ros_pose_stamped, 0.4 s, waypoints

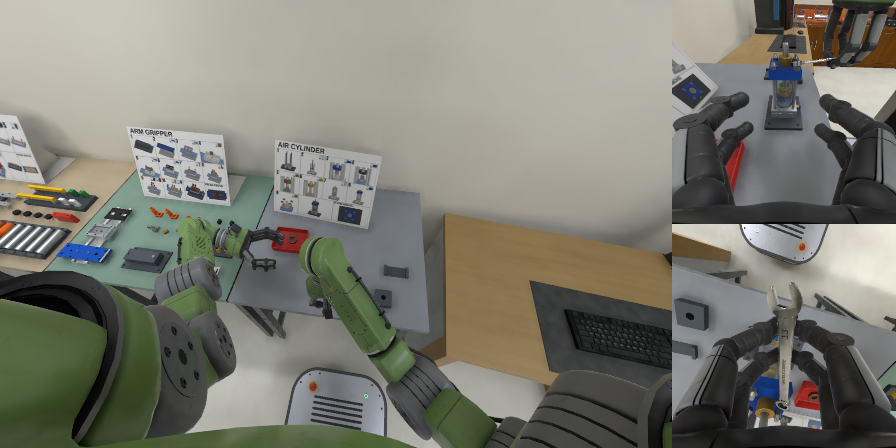R 338 75 153, 1 1 -100, -31 95 1, 0, tips 19 -7 147, 18 4 143, -18 5 145, -18 -7 145. L 461 258 160, 0 -97 -26, -100 0 0, 72, tips 18 44 147, 18 -44 147, -18 -43 147, -18 44 146. Base. Camera 105 13 847, 58 8 -81, 14 -99 0
right_pose: {position: {x: 0.3381, y: 0.0755, z: 0.1529}, orientation: {x: -0.156, y: 0.988, z: 0.003, w: 0.003}}
right_gripper: {position: 0.0000}
right_thumb: {thumb_x: 0.0186, thumb_y: -0.0075, thumb_z: 0.1466}
right_index: {index_x: 0.0184, index_y: 0.0035, index_z: 0.1433}
right_middle: {middle_x: -0.0184, middle_y: 0.0050, middle_z: 0.1450}
right_ring: {ring_x: -0.0184, ring_y: -0.0071, ring_z: 0.1452}
left_pose: {position: {x: 0.4610, y: 0.2583, z: 0.1598}, orientation: {x: 0.560, y: -0.560, z: 0.431, w: 0.431}}
left_gripper: {position: 0.0722}
left_thumb: {thumb_x: 0.0184, thumb_y: 0.0440, thumb_z: 0.1466}
left_index: {index_x: 0.0184, index_y: -0.0442, index_z: 0.1467}
left_middle: {middle_x: -0.0184, middle_y: -0.0434, middle_z: 0.1469}
left_ring: {ring_x: -0.0184, ring_y: 0.0443, ring_z: 0.1464}
base: {forward: 0.0000, left: 0.0000, turn_left: 0.000}

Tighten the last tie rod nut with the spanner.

right_pose: {position: {x: 0.3370, y: 0.0786, z: 0.1532}, orientation: {x: -0.143, y: 0.990, z: 0.003, w: 0.003}}
right_thumb: {thumb_x: 0.0187, thumb_y: 0.0140, thumb_z: 0.1344}
right_index: {index_x: 0.0184, index_y: -0.0196, index_z: 0.1285}
right_middle: {middle_x: -0.0184, middle_y: -0.0216, middle_z: 0.1277}
right_ring: {ring_x: -0.0184, ring_y: 0.0188, ring_z: 0.1288}
left_pose: {position: {x: 0.4607, y: 0.2587, z: 0.1597}, orientation: {x: 0.562, y: -0.562, z: 0.430, w: 0.428}}
left_gripper: {position: 0.0727}
left_thumb: {thumb_x: 0.0184, thumb_y: 0.0439, thumb_z: 0.1466}
left_index: {index_x: 0.0184, index_y: -0.0443, index_z: 0.1467}
left_middle: {middle_x: -0.0184, middle_y: -0.0437, middle_z: 0.1469}
left_ring: {ring_x: -0.0184, ring_y: 0.0439, ring_z: 0.1472}
base: {forward: 0.0001, left: -0.0002, turn_left: 0.000}
